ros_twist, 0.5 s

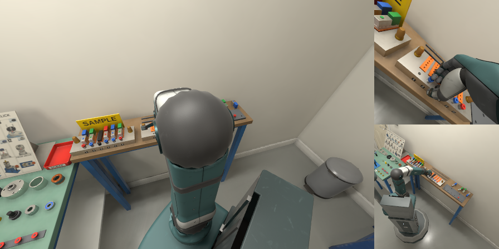R 408 -222 62, 3 -1 -100, 82 -58 3, 24, tips 15 26 124, 23 64 124, 6 67 125. Base. Head -53 44. Camera -12 108 600, 43 -57 -69, -80 -60 0

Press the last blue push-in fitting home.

twist: {linear: {x: 0.014, y: -0.003, z: 0.040}, angular: {x: 0.00, y: 0.00, z: 0.01}}
gripper: {position: 0.028}
thumb: {thumb_x: 0.000, thumb_y: 0.000, thumb_z: 0.000}
index: {index_x: 0.002, index_y: 0.008, index_z: 0.003}
middle: {middle_x: 0.000, middle_y: 0.000, middle_z: 0.000}
cmd_vel: {linear: {x: 0.000, y: 0.000}, angular: {z: 0.000}}
head: {pan: 0.00, tilt: 0.00}
